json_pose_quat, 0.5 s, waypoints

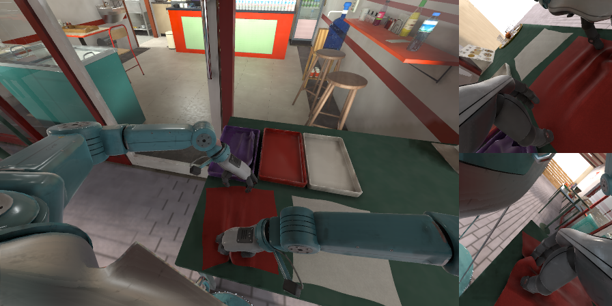R 260 83 17, -1 5 -100, -27 96 5, 33, tips 15 23 124, 21 71 125, 4 71 125. L 435 163 42, 0 0 -100, -28 96 0, 54, tips 15 -12 124, 21 -81 126, 4 -81 125. Base. Head 28 46. Camera 142 38 536, 61 33 -72, 47 -88 0
{"right": {"position": [0.260, 0.083, 0.017], "rotation": [0.003, 0.138, -0.990, -0.025], "gripper": 0.033, "thumb": [0.015, 0.023, 0.124], "index": [0.021, 0.071, 0.125], "middle": [0.004, 0.071, 0.125]}, "left": {"position": [0.435, 0.163, 0.042], "rotation": [0.001, 0.139, -0.990, -0.002], "gripper": 0.054, "thumb": [0.015, -0.012, 0.124], "index": [0.021, -0.081, 0.126], "middle": [0.004, -0.081, 0.125]}, "base": [0.000, 0.000, 0.000], "head": [0.489, 0.804]}

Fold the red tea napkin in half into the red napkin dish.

{"right": {"position": [0.259, 0.090, 0.015], "rotation": [0.003, 0.138, -0.990, -0.026], "gripper": 0.023, "thumb": [0.016, 0.025, 0.125], "index": [0.021, 0.064, 0.126], "middle": [0.004, 0.065, 0.125]}, "left": {"position": [0.436, 0.163, 0.042], "gripper": 0.055}}
